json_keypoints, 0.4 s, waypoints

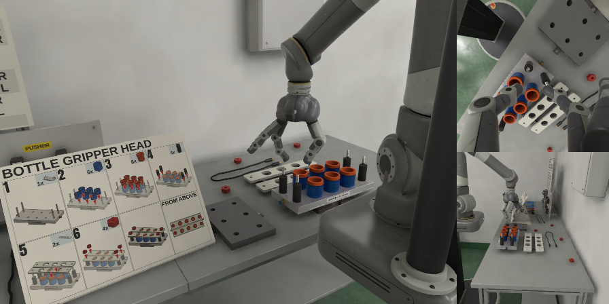R 385 9 173, 0 0 -100, 85 53 0, 39, tips 0 -32 177, 30 123 158, 0 30 179, -30 123 158. Base. Camera -268 625 524, 80 -48 -36, -53 -85 -4
{"arm": {"points": [384.2, 8.9, 293.3, 359.5, -6.6, 173.3, 409.5, 24.7, 173.4], "thumb": [0.0, -32.1, 176.6], "index": [30.3, 122.7, 158.5], "middle": [0.0, 30.3, 179.0], "ring": [-30.3, 122.8, 158.2]}, "base": [0.0, 0.0, 0.000]}

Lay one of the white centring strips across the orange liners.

{"arm": {"points": [384.1, 8.9, 293.0, 311.4, -36.8, 172.8, 457.4, 54.8, 173.3], "thumb": [0.0, -93.3, 175.8], "index": [30.3, 90.3, 178.2], "middle": [0.0, 90.7, 177.7], "ring": [-30.3, 90.8, 178.1]}}
